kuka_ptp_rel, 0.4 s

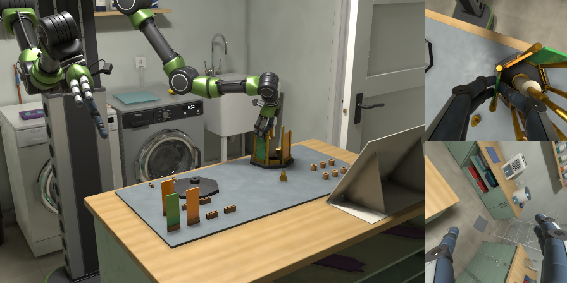R joints 2 51 74 15 -107 23, 845 -224 1294, 80 -4 -59, 53 -41 74, 126, tips 0 -75 146, 12 74 147, -12 74 147. L joints 36 28 69 -37 -95 -121, 460 579 995, -23 -17 -96, -26 96 -11, 0, tips 0 9 144, 12 -6 147, -12 -7 146. Torso joints 787. Base. Camera 1840 -537 1573, -80 51 -32, 54 84 -2

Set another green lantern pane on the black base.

R: PTP_REL {A1 -0.01, A2 0.03, A3 -0.07, A4 -0.01, A5 0.03, A6 0.00}
L: PTP_REL {A1 -0.04, A2 -0.03, A3 -0.37, A4 0.01, A5 0.28, A6 0.26}
L: GRIP(0.5)
L: SET_thumb({thumb_x 0.0, thumb_y 9.3, thumb_z 5.4})
L: SET_index({index_x 0.0, index_y -7.9, index_z 3.9})
L: SET_middle({middle_x 0.0, middle_y -7.1, middle_z 2.9})
